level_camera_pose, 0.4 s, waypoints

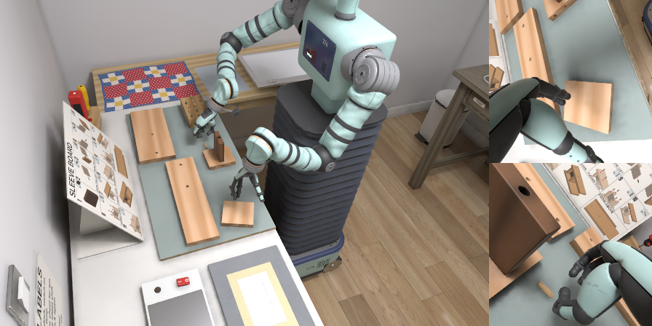R -105 948 1093, 0 100 0, -87 0 -49, 9, tips 14 24 91, 14 55 92, 5 37 62. L 56 895 756, 22 86 -47, 74 -45 -49, 81, tips 13 11 103, 18 -89 104, 4 -89 106. Base. Camera 1867, 3 70 71, 100 -5 0
R474737523500600500413500451009t500500500i500500500m500500500 L514724439522586453574455451081t500500500i500500500m500500500 B500500500

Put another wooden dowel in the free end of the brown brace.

R474742522500600500413500451009m500500499 L512725439518593469588470462081
